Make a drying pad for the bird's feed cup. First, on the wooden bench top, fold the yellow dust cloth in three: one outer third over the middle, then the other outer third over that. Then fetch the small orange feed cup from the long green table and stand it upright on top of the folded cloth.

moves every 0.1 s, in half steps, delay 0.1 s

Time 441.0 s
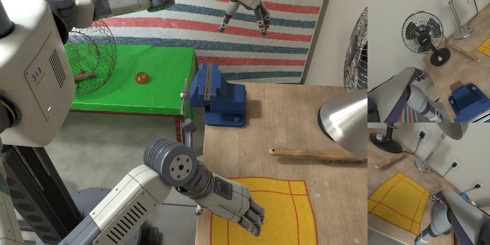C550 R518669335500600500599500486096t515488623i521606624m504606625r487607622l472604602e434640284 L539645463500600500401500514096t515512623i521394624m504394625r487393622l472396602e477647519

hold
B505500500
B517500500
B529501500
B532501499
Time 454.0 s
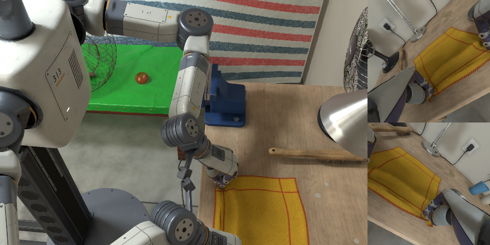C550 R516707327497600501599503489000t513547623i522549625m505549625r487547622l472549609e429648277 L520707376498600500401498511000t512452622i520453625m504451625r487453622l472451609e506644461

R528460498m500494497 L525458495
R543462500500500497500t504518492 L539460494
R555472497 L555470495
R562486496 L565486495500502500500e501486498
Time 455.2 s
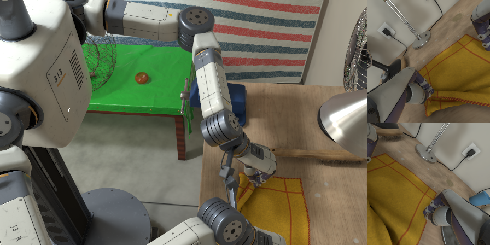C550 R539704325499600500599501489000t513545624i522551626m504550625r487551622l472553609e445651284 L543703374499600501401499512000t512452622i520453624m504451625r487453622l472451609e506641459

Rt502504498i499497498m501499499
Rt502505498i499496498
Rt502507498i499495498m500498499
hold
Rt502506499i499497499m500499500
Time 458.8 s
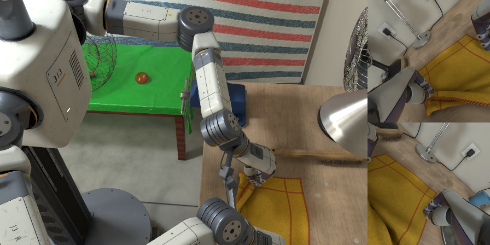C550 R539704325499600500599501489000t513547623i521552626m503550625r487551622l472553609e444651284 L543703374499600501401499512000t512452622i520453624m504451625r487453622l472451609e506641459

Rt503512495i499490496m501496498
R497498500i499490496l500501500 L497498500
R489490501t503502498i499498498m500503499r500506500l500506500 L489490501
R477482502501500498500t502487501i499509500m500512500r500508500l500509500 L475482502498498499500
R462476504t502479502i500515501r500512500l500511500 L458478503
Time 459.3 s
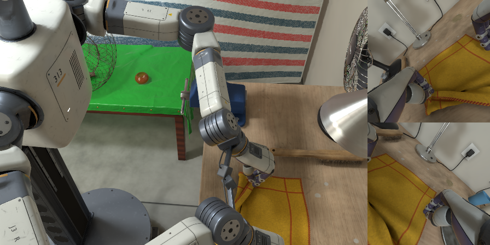C550 R537702325499600500599501489000t514545622i521554625m503555624r487556622l472558609e443651283 L541702374500600500401500511000t512452622i520453624m504451625r487453622l472451609e506640460

R451478505i500514500m501513501r500509499l499511500 L444482504
R444484504i500507500r500509500l501508500 L438490504e502490507
R438496504500500500500r500505500 L435500505
R438508504m500501500l501502500 L438512504
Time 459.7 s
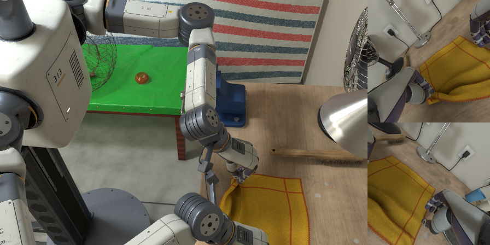C550 R526699326500600500599500489025t515527625i521567626m504567625r487567622l473569609e435648279 L529699375500600500401500511000t512452622i520453624m504451625r487453622l472451609e506639461

R444516504 L444524504
R451518502 L455534506
R462516501 L471532506
R479510500 L486520504
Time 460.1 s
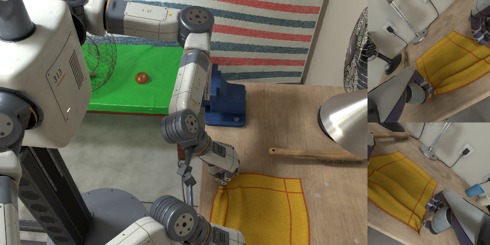C550 R516702327500600500599500489026t516526625i521567626m504567625r487568622l473570609e427647276 L519705376500600500401500511000t512452622i520453624m504451625r487453622l472451609e506643461

R493504499
hold
hold
hold
R500504506t499498500i500502500m500502500r500502500l500502500
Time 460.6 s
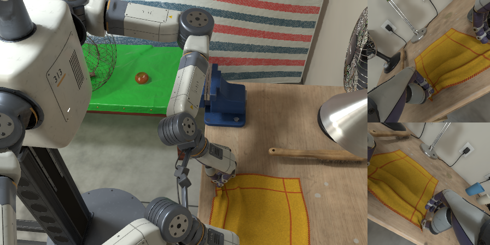C550 R515703326500600500599500489026t516526625i521567626m504567625r487568622l473570609e426647276 L519706377500600500401500511000t512452622i520453624m504451625r487453622l472451609e506644461

R500518521500502503500
R500528534500502506500
R502528525500500506500t500499500
R499522510
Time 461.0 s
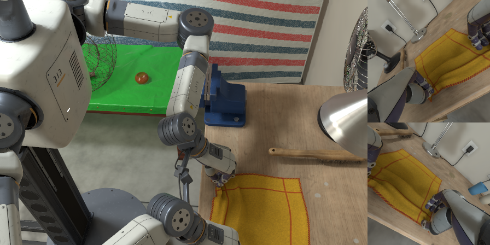C550 R515706331497600501599503488029t515525625i521569626m504569625r487570622l473572609e429649277 L519706376500600500401500511000t512452622i520453624m504451625r487453622l472451609e506644461

R499516502
Ri500502500
R497514500i500502500
R497512500
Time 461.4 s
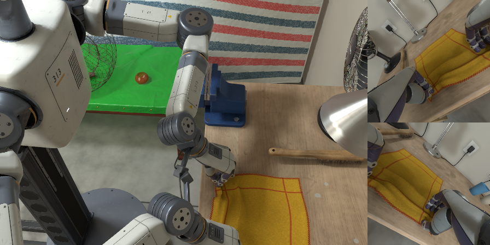C550 R516707331498600500599502488029t515524624i521568625m504569625r487570622l473572609e430650278 L519706377500600500401500511000t512452622i520453624m504451625r487453622l472451609e506644461

hold
Ri500503501
Rm499501501
Ri501503501
hold
Rt501503500i501500501m500499501r500497500l500498500
Rt500505500i500496500m500495500r500495500l500495500
Rt500505500i500495500r500495500
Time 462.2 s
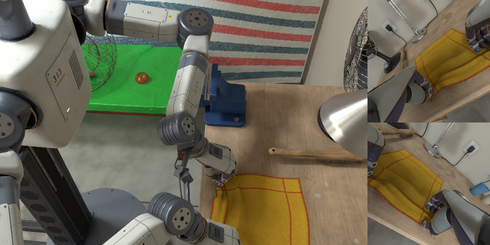C550 R516707331498600500599502488027t515526624i521568626m504568625r487568622l473571609e430650278 L519706377500600500401500511000t512452622i520453624m504451625r487453622l472451609e506644461

Rt500505500i500494500m500495500r500495500l500495500
Rt500505500i500495500m500495500r500495500l500495500
Ri500495500m500495500r500495500l500495500
Rt500505500i500495500m500495500r500495500l500494500
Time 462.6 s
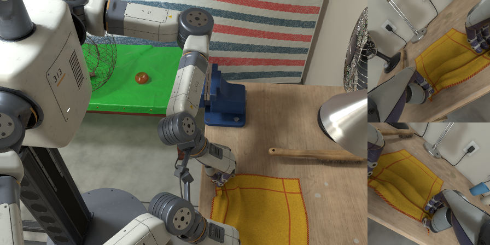C550 R516707331498600501599502488015t515532625i521562625m504561625r487561622l472564609e430650278 L519706377500600500401500511000t512452622i520453624m504451625r487453622l472451609e506644461

Rt500505500i500495500m500495500r500495500l500494500
Rt500505500i500495500m500495500r500494500l500494500
Rt500506500i500495500m500495500r500494500l500494500
Rt500506500i500495500m500495500r500494500l500494500
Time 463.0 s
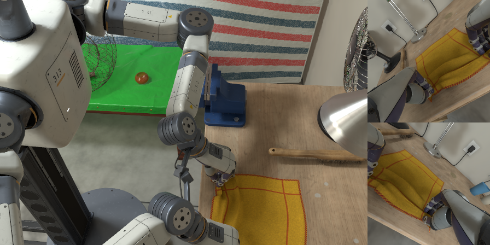C550 R515707332497600501599503488005t515536625i521556626m504555625r487554622l472556610e430650278 L519706377500600500401500511000t512452622i520453624m504451625r487453622l472451609e506644461

R500510497i500494500m500495500r500494500l500494500
Rt500501499i500494499m501494500
Rt500505499i500496499m501499500
Rt501514496i500494498m500498498
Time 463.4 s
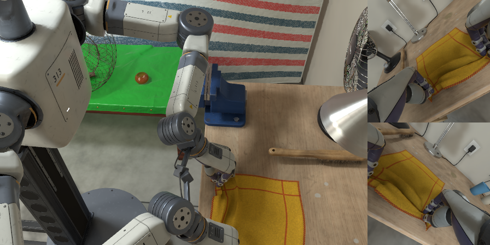C550 R515707332497600501599503488000t515536626i521551626m504549626r487548622l472550610e431650278 L519706377500600500401500511000t512452622i520453624m504451625r487453622l472451609e506644461

Rt502523492i499491496m500496497
Rt503528489i498488495m500494497
hold
hold
Ri500486494
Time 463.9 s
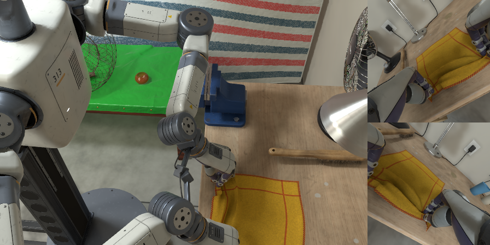C550 R515707332497600501599503488000t514539625i520552626m503550625r487547622l472549610e431650278 L519706377500600500401500511000t512452622i520453624m504451625r487453622l472451609e506644461

R500508497
R501496498498500499500 L504496498
R503482500 L505490497
R504472501498500496500 L505482497
R503470503 L504480498
R502482501500500497500 L501486498
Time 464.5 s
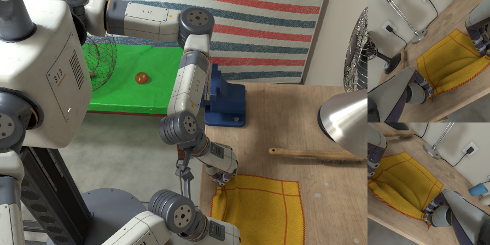C550 R516703332499600500599501488000t515540625i520553626m503550625r487547622l472549610e431649278 L520703376500600500401500511000t512452622i520453624m504451625r487453622l472451609e506642461

hold
L501500498
hold
R500500500
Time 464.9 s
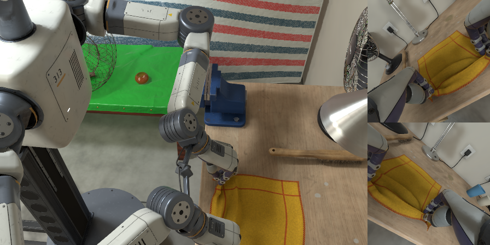C550 R516702332499600500599501488000t515540625i520553626m503550625r487547622l472549610e431649278 L520702376500600500401500511000t512452622i520453624m504451625r487453622l472451609e506642461

hold
R508496499 L509496502500502500500
R522490496500502500500 L527490505502504501500e502486510
R539486494501504498500 L547486507500506500500e504478517
R552486492501504498500 L562486508500506500500
